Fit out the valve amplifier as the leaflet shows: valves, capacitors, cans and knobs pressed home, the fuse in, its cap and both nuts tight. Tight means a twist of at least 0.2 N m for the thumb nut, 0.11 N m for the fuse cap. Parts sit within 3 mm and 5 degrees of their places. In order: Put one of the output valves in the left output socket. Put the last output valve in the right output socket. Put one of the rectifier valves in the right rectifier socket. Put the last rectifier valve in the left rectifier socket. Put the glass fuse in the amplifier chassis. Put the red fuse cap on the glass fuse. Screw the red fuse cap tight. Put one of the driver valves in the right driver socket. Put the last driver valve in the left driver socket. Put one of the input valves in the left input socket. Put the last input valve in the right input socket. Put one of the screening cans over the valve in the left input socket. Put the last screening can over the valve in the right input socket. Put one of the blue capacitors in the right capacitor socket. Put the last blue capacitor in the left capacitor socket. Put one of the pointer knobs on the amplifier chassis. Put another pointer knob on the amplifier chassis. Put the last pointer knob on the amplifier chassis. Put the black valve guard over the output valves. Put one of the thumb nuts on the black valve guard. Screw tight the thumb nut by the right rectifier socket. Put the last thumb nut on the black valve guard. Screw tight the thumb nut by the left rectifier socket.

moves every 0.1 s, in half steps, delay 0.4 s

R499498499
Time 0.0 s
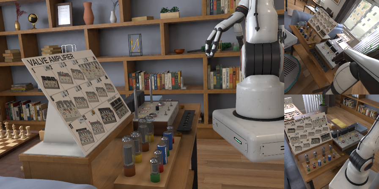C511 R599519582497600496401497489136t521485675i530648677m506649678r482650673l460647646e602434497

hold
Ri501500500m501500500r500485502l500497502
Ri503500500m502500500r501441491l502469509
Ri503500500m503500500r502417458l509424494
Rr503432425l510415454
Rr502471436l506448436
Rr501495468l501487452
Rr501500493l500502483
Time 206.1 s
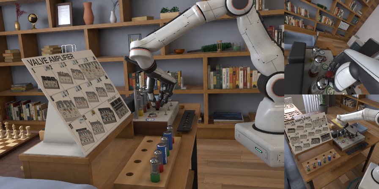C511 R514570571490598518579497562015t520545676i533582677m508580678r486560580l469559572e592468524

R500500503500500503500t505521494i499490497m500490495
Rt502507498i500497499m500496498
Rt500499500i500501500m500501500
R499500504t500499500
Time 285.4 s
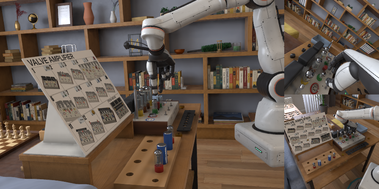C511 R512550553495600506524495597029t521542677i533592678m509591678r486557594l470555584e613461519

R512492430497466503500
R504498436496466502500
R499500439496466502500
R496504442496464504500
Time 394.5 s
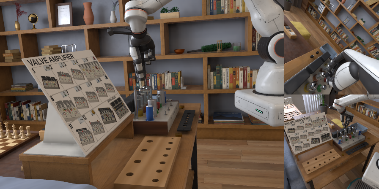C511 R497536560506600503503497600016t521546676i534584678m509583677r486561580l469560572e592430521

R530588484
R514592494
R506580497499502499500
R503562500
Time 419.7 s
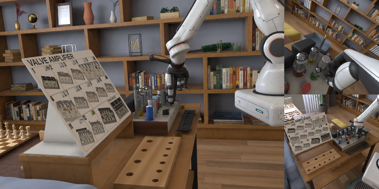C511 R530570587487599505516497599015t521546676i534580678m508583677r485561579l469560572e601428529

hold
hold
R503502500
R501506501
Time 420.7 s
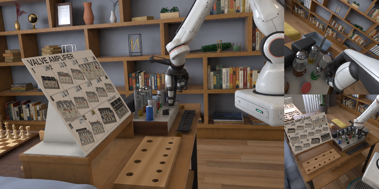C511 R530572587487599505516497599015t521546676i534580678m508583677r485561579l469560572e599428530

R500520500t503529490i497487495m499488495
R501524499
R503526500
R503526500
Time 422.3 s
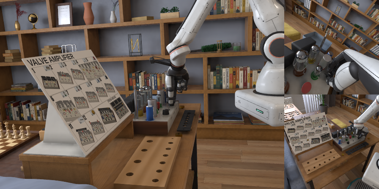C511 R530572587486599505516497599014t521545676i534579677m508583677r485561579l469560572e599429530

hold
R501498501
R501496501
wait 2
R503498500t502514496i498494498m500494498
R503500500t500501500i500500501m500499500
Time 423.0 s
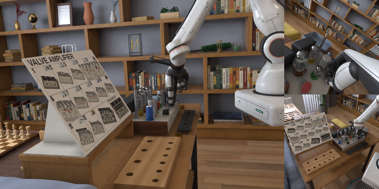C511 R530572587487599505516497599014t521546676i534579678m508583677r485561579l469560572e599428530

Rt500499500i500501500m500501500
Rt500499500i500501500m500502500
Rt500499499i500502499m500502499
Rt500498500i500502500m500503500
Rt500494500i500512500m500507500r500497504l501497503
Ri500514500r500498504l500498503
Rt500498500i499509500m501504501r501497509l500499506
R500496500t500502500i499502500m501502501r500500506l501499504
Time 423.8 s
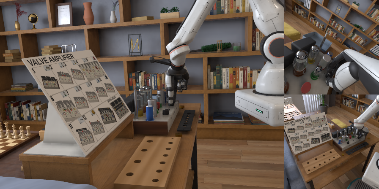C511 R530572587487599505516497599019t521543676i534582678m508585677r485561579l469560572e599428529

R500478500i500498500r500499504l502497505
R500454500500498500500r500500503l501498505
R499428499500496500500i500499500r500500503l501499505
R497410500500492500500t500499500i500501500m500501500r500500503l500500503
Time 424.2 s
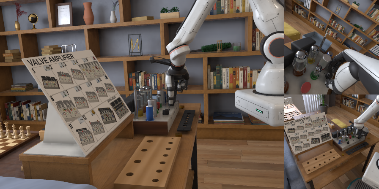C511 R530572587487599505516497599035t521538676i534595678m508592677r486558585l468558576e599428530

R494402503500482500500i500501500r500500503l500500502
R492406503499474499500r500499502
R485422505499468499500
R479442505500466500500
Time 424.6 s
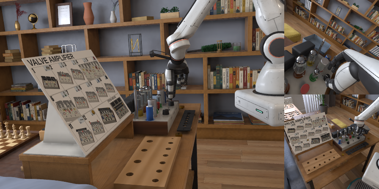C511 R530563587487599505515497599032t521540676i534593678m509593678r486558591l470555583e606426527

R472460507500466500500
R471472508499466501500
R468480511499466501500
R466482510499466501500
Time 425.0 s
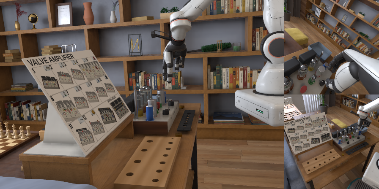C511 R527543587486599503497497600034t521539677i534594678m509594678r486557594l469555585e622423522

R465488509499466501500
R465490509499466501500
R465494509500466500500
R464496510499466501500
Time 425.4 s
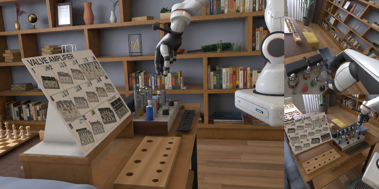C511 R520536588486599498470498595034t521539677i534594678m509594678r486557594l469555585e625422521

R464500510499466501500
R464500510499466501500
R464498510499466501500
R464498510499466501500
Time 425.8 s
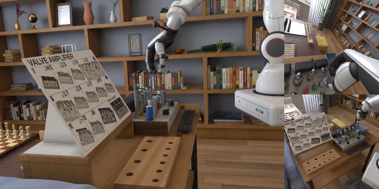C511 R513534589488599494449499586034t521539677i534594678m509594678r486557594l469555585e622423524

R465500509499466501500
R464500507499466501500
R461500508497466503500
R462500506497466503500
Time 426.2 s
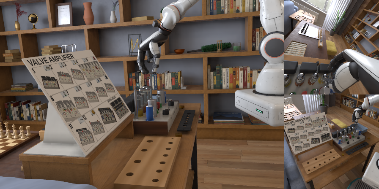C511 R504534591491599491425500566034t521539677i534594678m509594678r486557594l469555585e615424529

R462498506499466501500
R464498507499466501500
R464500507499466501500
R463498505497466500500
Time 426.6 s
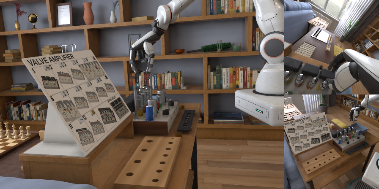C511 R495534592495599488410500544034t521539677i534594678m509594678r486557594l469555585e607427535

R463498505497466500500
R464500507497466500500
R464500507497466500500
R464500507499466501500
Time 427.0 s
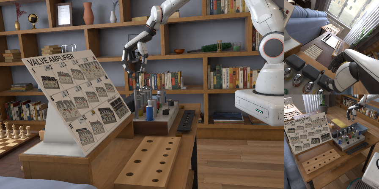C511 R487534594498599487402501519034t521539677i534594678m509594678r486557594l469555585e599431543

R464502507499466501500
R465506506500468500500
R465512506499468499500
R465522506499466499500
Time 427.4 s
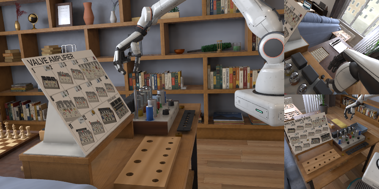C511 R481533595502599487400502495034t521539677i534594678m509594678r486557594l469555585e589439551

R468540506499468501500
R472558504499470501500
R483576504500480500500
R493592502500490500500
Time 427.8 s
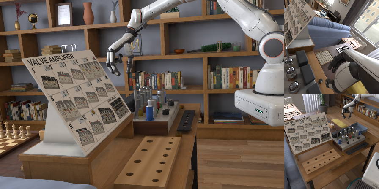C511 R473534596506599488405502469034t521539677i534594678m509594678r486557594l469555585e578450559

R500596500500496500500
R503594497499498501500
R503586497500498503500
R503572500501498501500
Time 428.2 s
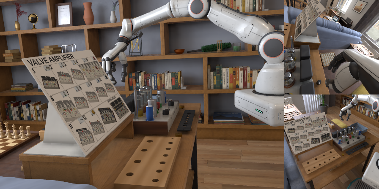C511 R466548598510599489416503446034t521539677i534594678m509594678r486557594l469555585e567467566

R503552500501498501500
R503536497
R504518498
hold
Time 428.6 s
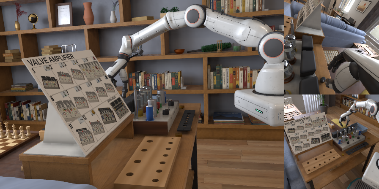C511 R466569598510599489418502443034t521539677i534594678m509594678r486557594l469555585e564476568

hold
hold
hold
hold
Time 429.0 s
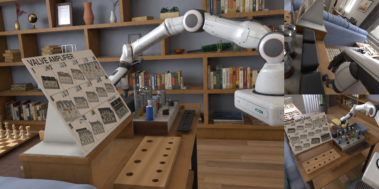C511 R466578598510599489418502443034t521539677i534594678m509594678r486557594l469555585e563480569

hold
R501496496
hold
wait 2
R503504500
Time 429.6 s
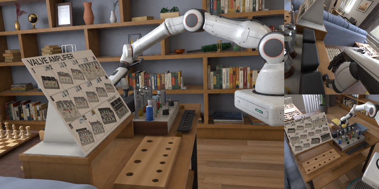C511 R466578598510599490418502443034t521539677i534594678m509594678r486557594l469555585e563480569

R504512498
R504522498
R503528497
R501530499
R501530499
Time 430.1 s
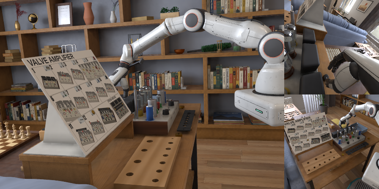C511 R466578598510599490418502443034t521539677i534594678m509594678r486557594l469555585e563480569

R501522499
R501512499
R501504499
hold
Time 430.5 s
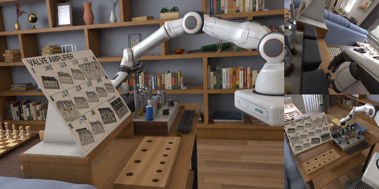C511 R466584598510599490418502443034t521539677i534594678m509594678r486557594l469555585e562482570

hold
Rt501503500i500497500m500497500
Rt501505500i500495500m500495500
Rm500495500
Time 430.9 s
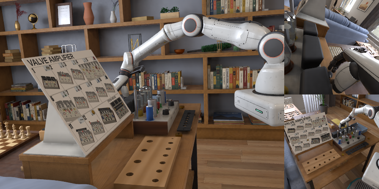C511 R466588598510599490418502443034t521539677i534594678m509594678r486557594l469555585e561485570

Rt500504500i500495500m500495500
Rt500504500i500495500m500495500
Rt500504500i500495500m500495500
Rt500499500i499500500m500494500
Rt501510497i499495498m500495497r500500498l501500499
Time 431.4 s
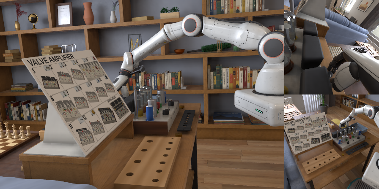C511 R466588598510599490418502443024t522543676i534589678m509589678r486557594l469555585e561485570

Rt502522493i498490496m499492495r500500496l501501496
Rt502524492m499492495r500500496
Rt501521493r500500496l501501496
Rt502519494i498490497r500500496l501501496
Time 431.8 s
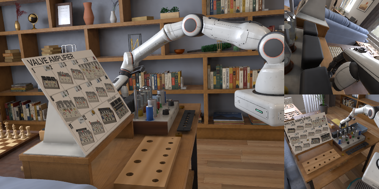C511 R466588598510599490418502443020t522544677i534586678m509584679r486557594l469555585e561484570

Rr500501496
Rr500501496l500501497
R501494499r500501496l500501497
R501490499
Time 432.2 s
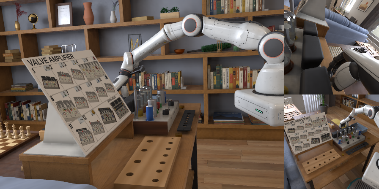C511 R466588598510599490418502443017t521547676i534586678m509584678r486557589l470556580e561485570

R501484499r500501496l500501497
R504480498
R504468498
R501450499r499502499l500501499
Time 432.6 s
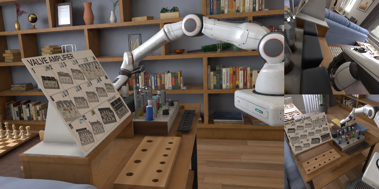C511 R466587598510599490418502443017t521547676i534586678m509584678r486558583l470558575e561484570

R501426499t502520494i498488496m500490496
R501408499r499502499
R501398499500502500500t502522493
R503404497t503525492i497487496m499488495
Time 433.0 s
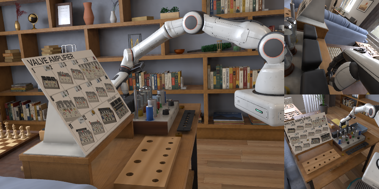C511 R466582598510599490418502443017t521547676i534586678m509584678r486559580l469559573e562482570

R503440497499502499500t503527490i497485495m499487494
R503480497
hold
Rt503526491
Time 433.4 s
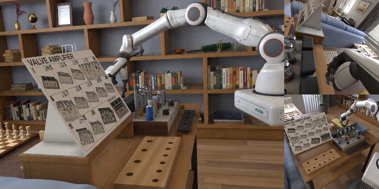C511 R466562598509599490417502444017t521547676i534586678m509584678r485561580l469560572e565473567

R503492497500502500500
R507464495500516500500
R510434495500528500500
R513428495501534501500
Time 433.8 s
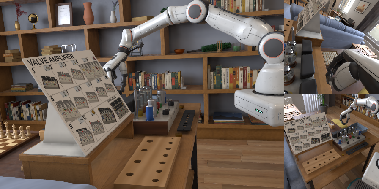C511 R466558598510599489417502444016t521548676i534586678m509585678r485561580l469560572e566471567

R514446494501536501500
R514458494501538499500
R514462494501536499500
R517468491500536500500
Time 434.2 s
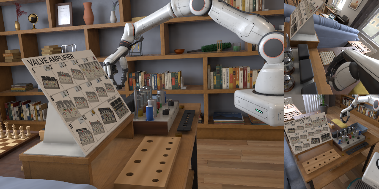C511 R467549597508599488410502457016t521548676i534586678m509585678r485561580l469560572e569463564

R518474489501536501500
R518478489503536500500
R518480489501536499500
R518484489500536500500
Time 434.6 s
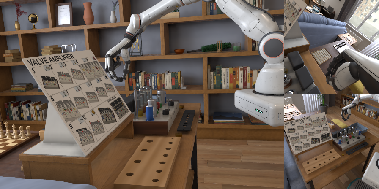C511 R469540596505599486401502484016t521548676i534586678m509585678r485561580l469560572e578450557

R521486489503536500500
R522488488503536500500
R521488486501536499500
R519492488501536499500
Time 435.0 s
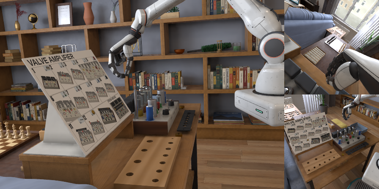C511 R472536595500599485401502513016t521548676i534586678m509584678r485561580l469560572e585440550

R519492488501536499500
R521494486501536499500
R522494488501536499500
R522496488501536499500
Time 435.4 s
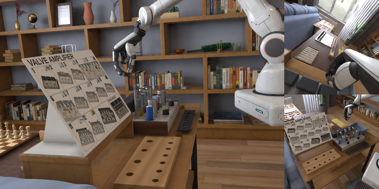C511 R475534593496599486409502541016t521548676i534586678m509584678r485561580l469560572e592434543

R521496489503536497500
R519496488503536497500
R521498489501536499500
R522498488501536499500
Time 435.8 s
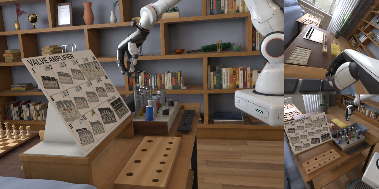C511 R479533591492599487424502565016t521548676i534586678m509584678r485561580l469560572e597430537

R522500488501538496500
R519498488501538496500
R519498488500536497500
R522498488500536497500
